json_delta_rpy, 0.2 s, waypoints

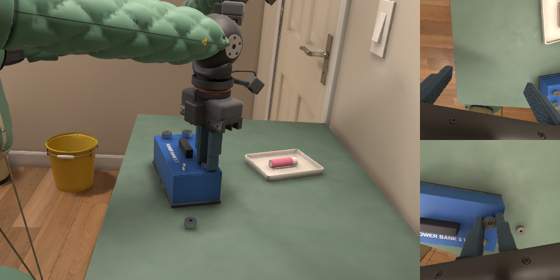R 746 -260 83, 0 0 -100, 72 -69 0, 18. L 751 95 208, 0 0 -100, 0 -100 0, 110. Camera 811 -984 416, -8 92 -38, 99 11 7

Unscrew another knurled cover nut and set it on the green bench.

{"right": {"position": {"x": -0.6, "y": 0.4, "z": -1.9}, "rotation": {"roll": 0.1, "pitch": 0.0, "yaw": 26.1}, "grip": 0.09}, "left": {"position": {"x": 0.0, "y": 0.4, "z": 0.0}, "rotation": {"roll": -0.1, "pitch": 0.0, "yaw": 0.0}}}
